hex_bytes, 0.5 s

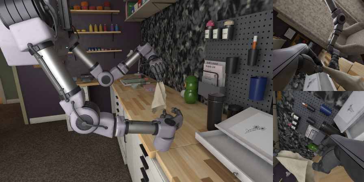R 159 328 803, -20 -14 97, 98 0 21, 30, tips 15 24 125, 23 70 126, 5 69 125, -11 40 66, -27 37 60. L 119 180 896, 28 86 -42, 10 41 91, 0, tips 14 -40 126, 21 -51 125, 5 -50 126, -12 -41 59, -27 -39 54. Base. Camera 495, -1 26 97, 100 4 0

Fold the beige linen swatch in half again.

7D68219A9800800800AF9800800800800800800800800800800800800800800800800800800800800800FFF800800800800800800800800800800800800800800800800800800
